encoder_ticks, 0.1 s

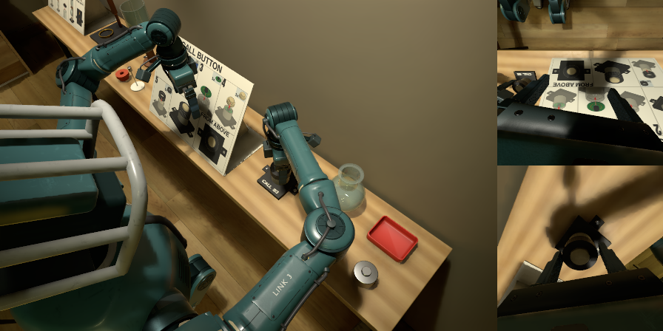R joints 88 -2 -88 64 -92 91 101, 500 67 59, 0 0 -100, -58 -82 0, 67. L joints 101 64 -71 109 106 -116 39, 386 309 234, 0 0 -100, 18 98 0, 110. Torso joints 255. Base. Camera 130 -321 817, 33 49 -81, 76 -64 -8
3052,2027,1048,2778,996,3083,3199,67,3200,2779,1244,3292,3249,731,2496,110,255,0,0,2048

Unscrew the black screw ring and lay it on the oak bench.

3051,2024,1049,2774,994,3088,3523,67,3200,2779,1244,3292,3249,731,2496,110,255,0,0,2048
